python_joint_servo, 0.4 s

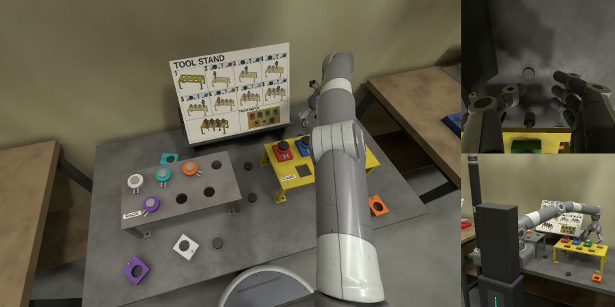R joints 18 74 -35 35 6 91 27, 734 -369 115, -1 -2 -100, -2 -100 2, 51, tips 0 -37 176, 30 37 178, 0 37 178, -30 38 178. Torso joints 755. Base. Camera 222 151 839, 52 -14 -84, -27 -96 0
arm.servo_j([0.320, 1.300, -0.605, 0.611, 0.113, 1.582, 0.468])
arm.gripper.move(0.051)
arm.move_thumb(0.000, -0.037, 0.176)
arm.move_index(0.030, 0.037, 0.178)
arm.move_middle(0.000, 0.037, 0.178)
arm.move_ring(-0.030, 0.038, 0.178)
torso.move(0.755)
base.move(0.000, 0.000, 0.000)

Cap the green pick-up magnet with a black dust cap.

arm.servo_j([0.283, 1.321, -0.606, 0.699, 0.185, 1.454, 0.506])
arm.gripper.move(0.054)
arm.move_thumb(0.000, -0.040, 0.176)
arm.move_index(0.030, 0.036, 0.178)
arm.move_middle(0.000, 0.038, 0.178)
arm.move_ring(-0.030, 0.037, 0.178)
torso.move(0.758)
